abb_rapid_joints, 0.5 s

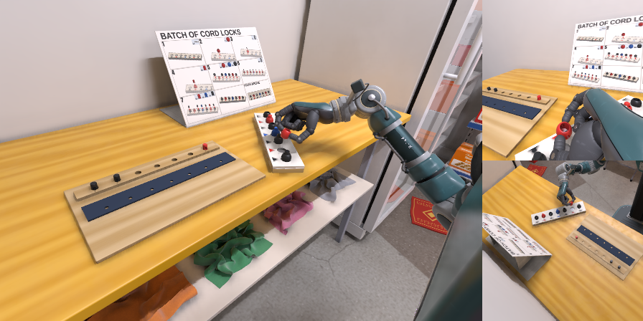R joints -3 40 26 115 -94 67 -168, 475 -270 64, 18 72 -67, 96 1 27, 11, tips 18 28 107, 18 63 107, 6 45 64, -10 42 57, -21 42 52. Torso joints 530. Base. Camera 138 249 367, 57 -62 -53, -71 -70 4
MoveAbsJ [-2.8,40.3,26.5,115.1,-93.6,67.5,-168.4], vmax, fine, tool0;
g_MoveTo 10.9;
Set_thumb [17.5,27.9,106.6];
Set_index [18.4,63.0,107.2];
Set_middle [6.2,44.5,64.4];
Set_ring [-10.1,42.0,57.5];
Set_little [-21.4,41.5,51.9];
Set_torso [530.3];
Set_base [0.0,0.0,0.0];

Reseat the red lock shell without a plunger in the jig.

MoveAbsJ [2.4,51.5,18.4,119.4,-103.7,72.4,-164.7], vmax, fine, tool0;
g_MoveTo 7.1;
Set_thumb [17.1,29.2,105.0];
Set_index [19.1,58.4,104.9];
Set_ring [-10.2,42.3,57.4];
Set_little [-21.1,41.6,51.8];
